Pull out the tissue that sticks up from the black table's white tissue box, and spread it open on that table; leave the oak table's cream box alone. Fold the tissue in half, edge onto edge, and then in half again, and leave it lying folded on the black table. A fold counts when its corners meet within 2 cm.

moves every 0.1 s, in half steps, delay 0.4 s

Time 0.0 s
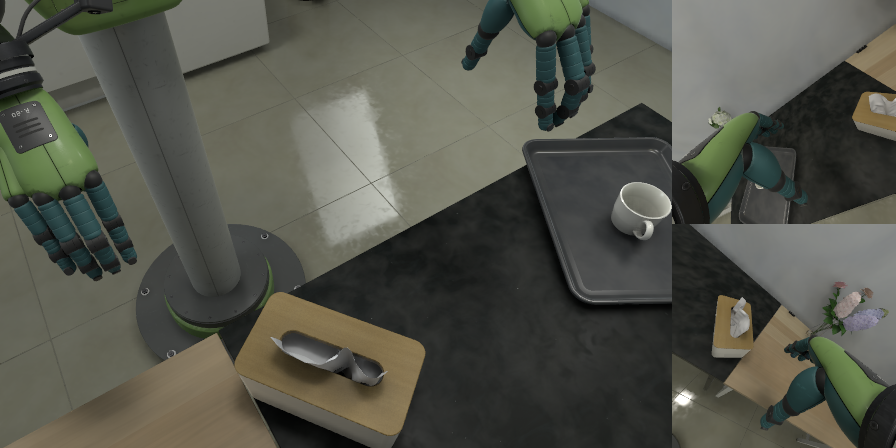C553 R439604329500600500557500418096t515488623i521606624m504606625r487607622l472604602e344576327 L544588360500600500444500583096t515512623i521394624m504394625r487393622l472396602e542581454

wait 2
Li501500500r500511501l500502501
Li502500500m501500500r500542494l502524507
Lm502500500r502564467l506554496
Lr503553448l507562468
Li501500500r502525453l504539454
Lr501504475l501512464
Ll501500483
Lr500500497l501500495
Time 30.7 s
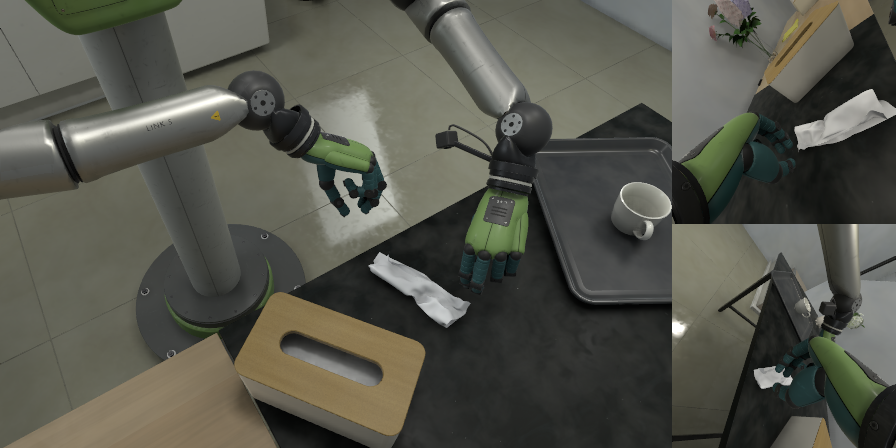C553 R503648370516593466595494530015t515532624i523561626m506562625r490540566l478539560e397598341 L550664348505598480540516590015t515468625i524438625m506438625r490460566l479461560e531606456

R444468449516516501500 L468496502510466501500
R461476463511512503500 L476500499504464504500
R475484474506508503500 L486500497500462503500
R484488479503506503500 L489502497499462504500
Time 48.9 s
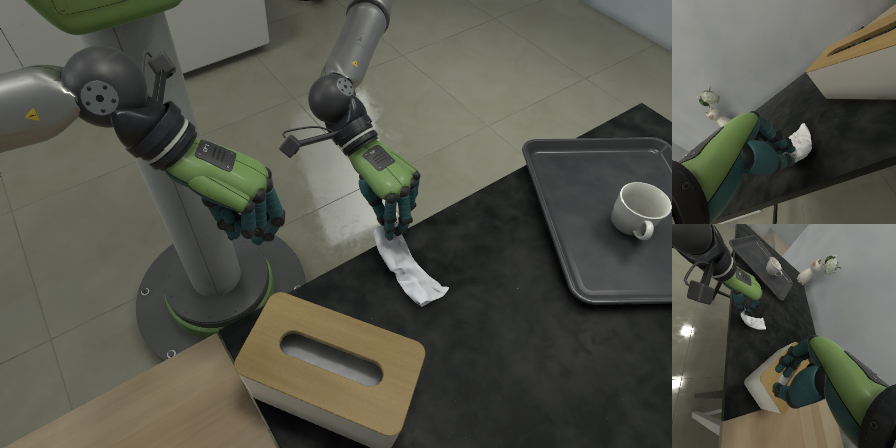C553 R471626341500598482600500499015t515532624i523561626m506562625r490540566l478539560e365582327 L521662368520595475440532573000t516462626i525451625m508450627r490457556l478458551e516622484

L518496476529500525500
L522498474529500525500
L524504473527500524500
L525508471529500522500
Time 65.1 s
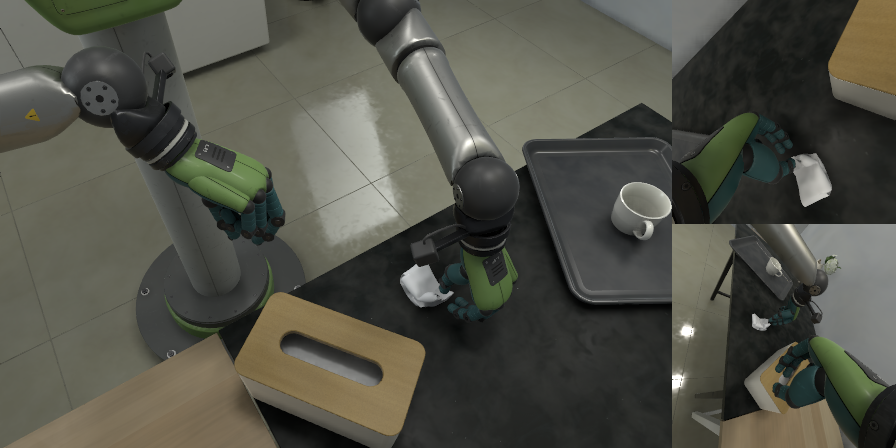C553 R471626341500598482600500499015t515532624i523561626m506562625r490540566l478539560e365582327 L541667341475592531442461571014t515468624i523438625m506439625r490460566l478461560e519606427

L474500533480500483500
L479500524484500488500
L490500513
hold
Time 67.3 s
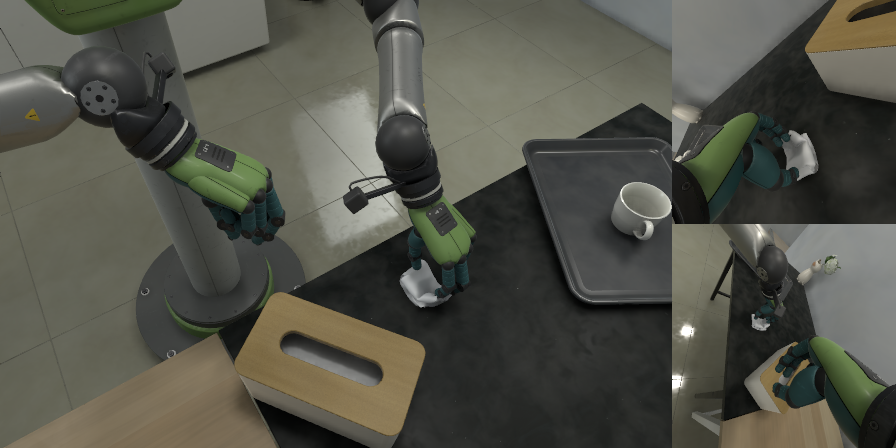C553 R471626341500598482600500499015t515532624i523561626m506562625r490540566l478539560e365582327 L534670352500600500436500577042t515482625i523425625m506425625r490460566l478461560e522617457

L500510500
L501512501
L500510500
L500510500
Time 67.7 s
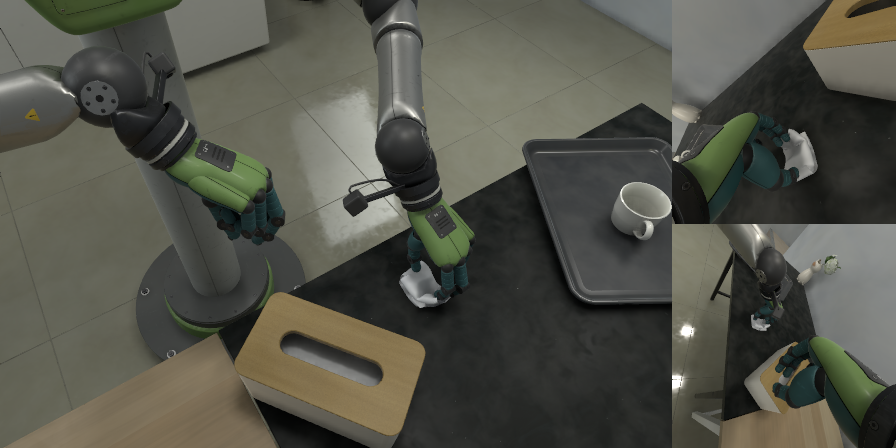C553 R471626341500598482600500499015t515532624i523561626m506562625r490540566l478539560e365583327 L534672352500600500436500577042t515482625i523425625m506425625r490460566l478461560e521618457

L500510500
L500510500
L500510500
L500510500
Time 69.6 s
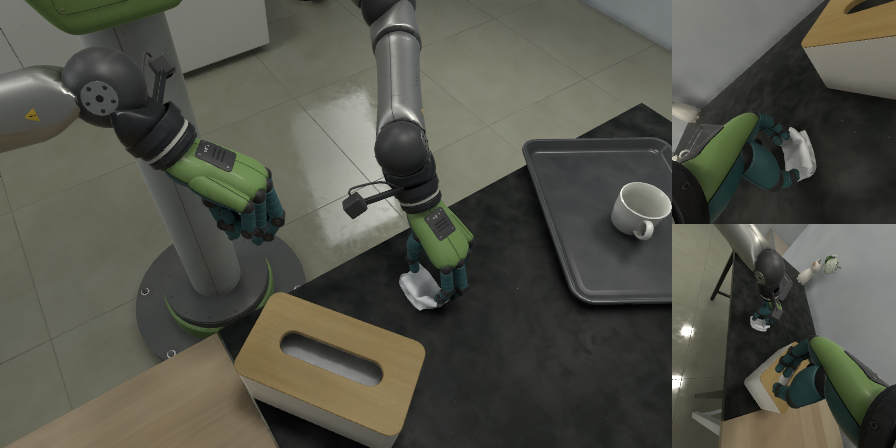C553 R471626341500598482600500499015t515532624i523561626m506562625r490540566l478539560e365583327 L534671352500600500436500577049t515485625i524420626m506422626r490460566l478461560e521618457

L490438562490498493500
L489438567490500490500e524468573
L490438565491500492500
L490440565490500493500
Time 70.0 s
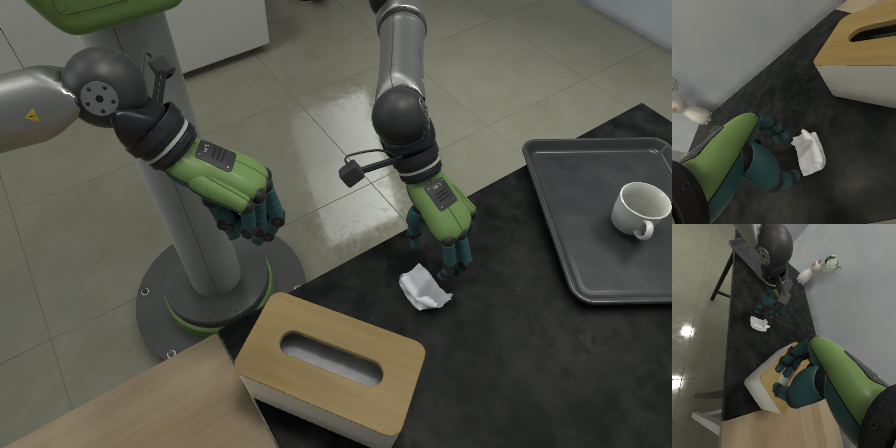C553 R471626341500598482600500499015t515532624i523561626m506562625r490540566l478539560e365583327 L534660356502600498436503577050t515485625i524420626m506421625r490460566l478461560e525615463

L491444561491500495500
L492456548494500494500
L495470534496500496500
L497484517
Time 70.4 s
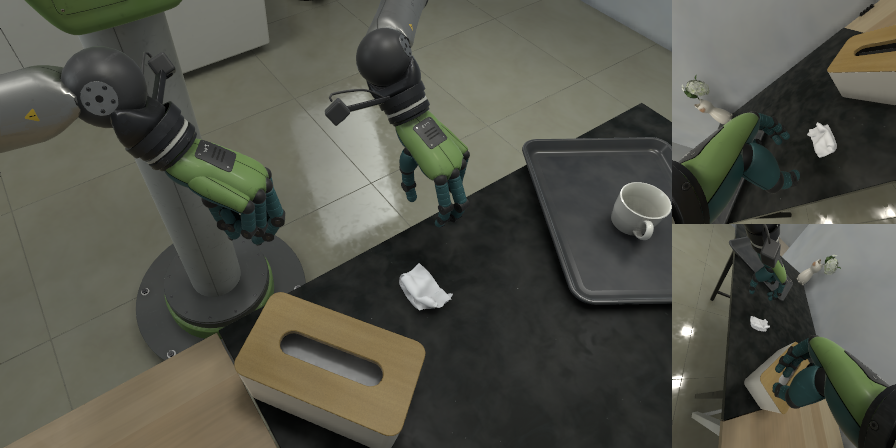C553 R471626341500598482600500499015t515532624i523561626m506562625r490540566l478539560e365583327 L532646370509599490436514576050t515485625i524420626m506421625r490460566l478461560e529609478

hold
hold
hold
hold
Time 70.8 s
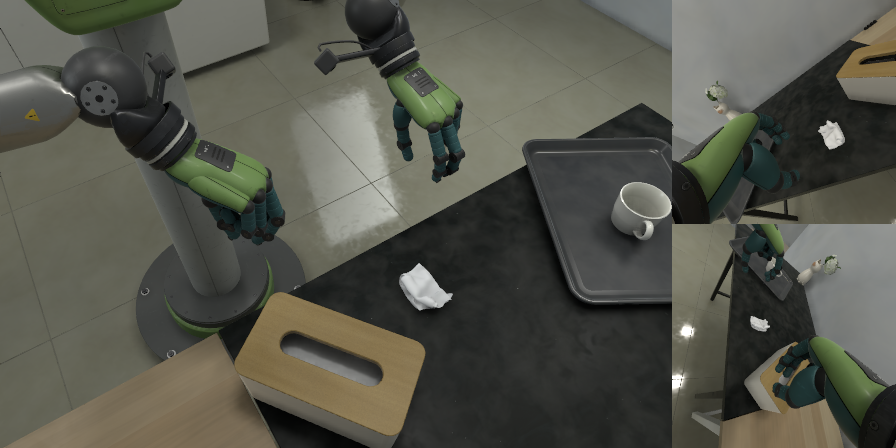C553 R471626341500598482600500499015t515532624i523561626m506562625r490540566l478539560e365583327 L530636381513598484437521575050t515485625i524420626m506421625r490460566l478461560e532602490

hold
hold
hold
hold
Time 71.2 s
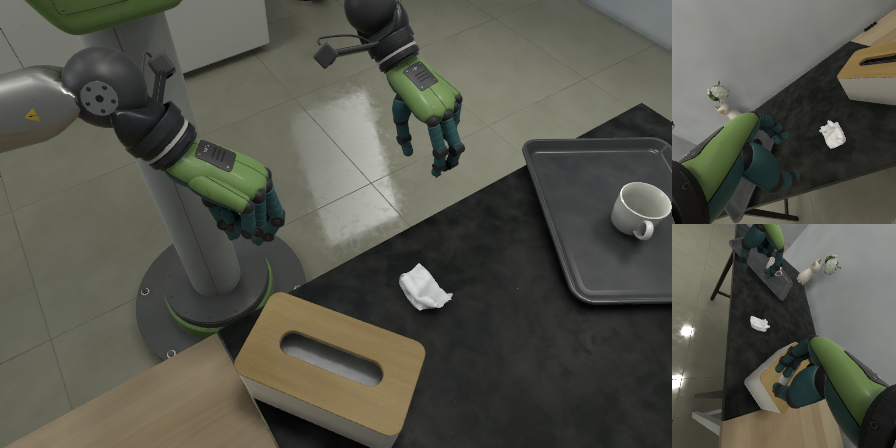C553 R471626341500598482600500499015t515532624i523561626m506562625r490540566l478539560e365583327 L530635382513598484437521575050t515485625i524420626m506421625r490460566l478461560e532601491

hold
hold
hold
hold
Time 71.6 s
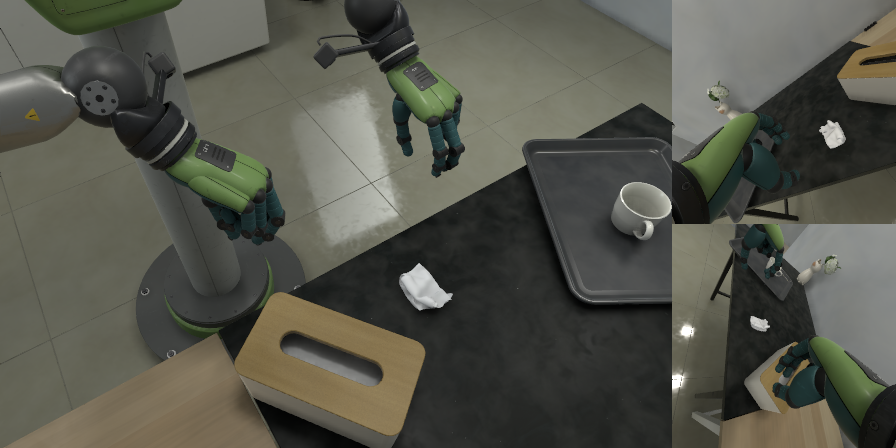C553 R471626341500598482600500499015t515532624i523561626m506562625r490540566l478539560e365583327 L530635382513598484437521575050t515485625i524420626m506421625r490460566l478461560e532601491

hold
hold
hold
hold
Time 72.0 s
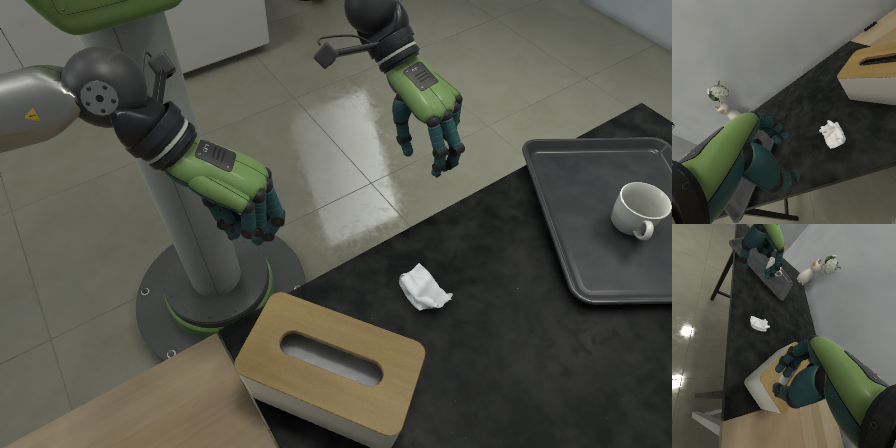C553 R471626341500598482600500499015t515532624i523561626m506562625r490540566l478539560e365583327 L530635382513598484437521575050t515485625i524420626m506421625r490460566l478461560e532601491

done
